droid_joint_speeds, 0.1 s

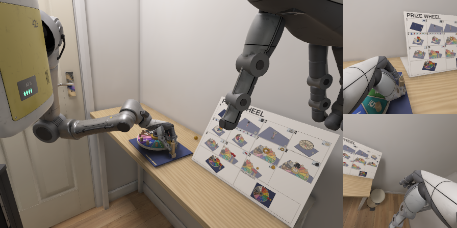R joints 46 83 -12 118 -101 91 -138, 514 -334 438, 0 0 -100, 100 0 0, 104, tips 9 -10 133, 25 112 135, 7 113 135, -11 113 131. L joints -13 13 -17 124 -6 -57 67, 509 228 58, 37 -47 -80, -83 -55 -6, 4, tips 16 -35 134, 17 -62 136, 7 -49 68, -11 -46 60. Torso joints 823. Base. Camera 359 -525 519, 17 91 -38, 99 -16 5

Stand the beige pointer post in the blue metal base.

[0.00, 0.00, 0.00, 0.00, 0.00, 0.00, 0.00, 0.00, 0.000, 0.000, 0.000, 0.000, 0.000, 0.000, 0.000, 0.000, 0.000, 0.000, 0.000, 0.000, 0.00, 0.00, 0.00, 0.00, 0.00, 0.00, 0.00, 0.96, 0.000, 0.000, 0.000, 0.000, 0.000, 0.000, 0.000, 0.000, 0.000, 0.000, 0.000, 0.000, 0.000, 0.000, 0.000, 0.00]
